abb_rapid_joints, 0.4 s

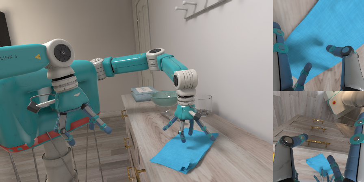R joints 89 51 -64 119 97 -88 -14, 384 -109 1018, 8 12 -99, -21 97 10, 64, tips 0 -39 123, 95 0 110, 0 39 123, -90 0 114. L joints 89 48 -90 78 -80 76 -45, 547 225 899, -1 1 -100, -2 -100 -1, 49, tips 0 32 123, 93 0 111, 0 -31 123, -94 0 110. Torso joints 418. Camera 788 -381 1215, -59 78 -20, 80 59 -9
T_ROB_R: MoveAbsJ [89.3,51.2,-64.2,119.0,96.8,-87.7,-14.3], vmax, fine, tool0;
T_ROB_R: g_MoveTo 64.4;
T_ROB_R: Set_thumb [0.0,-38.9,123.4];
T_ROB_R: Set_index [94.9,0.0,109.8];
T_ROB_R: Set_middle [0.0,38.9,123.4];
T_ROB_R: Set_ring [-90.2,0.0,113.7];
T_ROB_L: MoveAbsJ [89.2,47.6,-90.0,77.7,-80.3,76.3,-44.7], vmax, fine, tool0;
T_ROB_L: g_MoveTo 49.3;
T_ROB_L: Set_thumb [0.0,31.7,123.2];
T_ROB_L: Set_index [93.4,0.0,111.1];
T_ROB_L: Set_middle [0.0,-31.0,123.2];
T_ROB_L: Set_ring [-94.4,0.0,110.2];
Set_torso [417.5];

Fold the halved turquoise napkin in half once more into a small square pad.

T_ROB_R: g_MoveTo 65.1;
T_ROB_R: Set_thumb [0.0,-39.0,123.3];
T_ROB_R: Set_index [96.6,0.0,108.2];
T_ROB_R: Set_middle [0.0,39.7,123.3];
T_ROB_R: Set_ring [-94.2,0.0,110.1];
T_ROB_L: MoveAbsJ [87.3,46.7,-90.6,77.1,-81.6,74.4,-44.7], vmax, fine, tool0;
T_ROB_L: g_MoveTo 50.0;
T_ROB_L: Set_thumb [0.0,31.6,123.3];
T_ROB_L: Set_index [96.2,0.0,108.3];
T_ROB_L: Set_middle [0.0,-31.8,123.5];
T_ROB_L: Set_ring [-96.2,0.0,108.4];
